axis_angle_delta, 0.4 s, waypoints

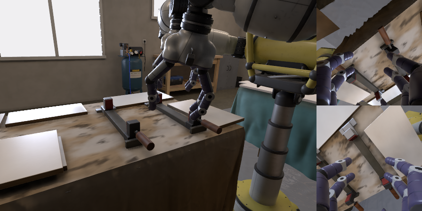R 683 -149 161, 4 -3 -100, -84 54 -4, 108, tips 29 -69 234, 29 65 234, -29 65 234, -29 -64 234. L 832 93 150, 8 -22 -97, 82 -55 19, 110, tips 29 70 235, 29 -65 235, -29 -65 235, -29 65 235. Camera 1171 606 353, -45 -84 -32, -88 47 2

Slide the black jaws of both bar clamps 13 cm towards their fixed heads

right position: -0.1 8.2 -2.2; rotation: 0.03 -0.05 1.00 16.9; gripper: 9.8; thumb: 0.0 0.6 0.1; index: 0.0 -0.1 0.0; middle: 0.0 -0.1 0.0; ring: 0.0 0.0 0.1
left position: 6.7 -6.0 -1.1; rotation: -0.25 -0.08 0.96 17.2; gripper: 8.7; thumb: 0.0 -1.6 -0.1; index: 0.0 1.6 -0.1; middle: 0.0 1.6 -0.1; ring: 0.0 -1.6 -0.1
